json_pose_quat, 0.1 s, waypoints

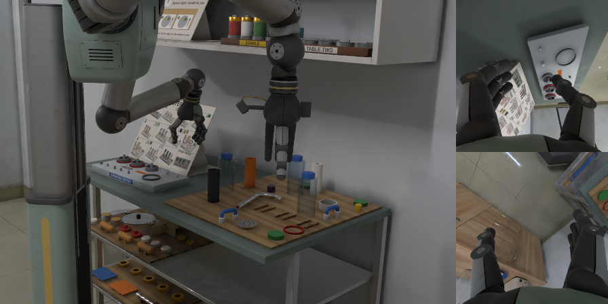R 468 -302 321, 0 0 -100, 0 100 0, 126, tips 0 -75 145, 23 74 147, 0 74 147, -23 74 147. L 163 551 179, -15 21 -97, -86 -51 2, 69, tips 0 44 145, 23 -43 146, 0 -43 147, -23 -43 147. Base. Camera 409 -1433 614, -4 97 -23, 100 5 2
{"right": {"position": [0.468, -0.302, 0.321], "rotation": [0.001, 0.000, -1.000, 0.001], "gripper": 0.126, "thumb": [0.000, -0.075, 0.145], "index": [0.023, 0.074, 0.147], "middle": [0.000, 0.074, 0.147], "ring": [-0.023, 0.074, 0.147]}, "left": {"position": [0.163, 0.551, 0.179], "rotation": [0.056, -0.862, 0.489, 0.117], "gripper": 0.069, "thumb": [0.000, 0.044, 0.145], "index": [0.023, -0.043, 0.146], "middle": [0.000, -0.043, 0.147], "ring": [-0.023, -0.043, 0.147]}, "base": [0.000, 0.000, 0.000]}

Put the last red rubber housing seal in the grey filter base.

{"left": {"position": [0.218, 0.511, 0.192], "rotation": [0.075, -0.806, 0.580, 0.094]}}
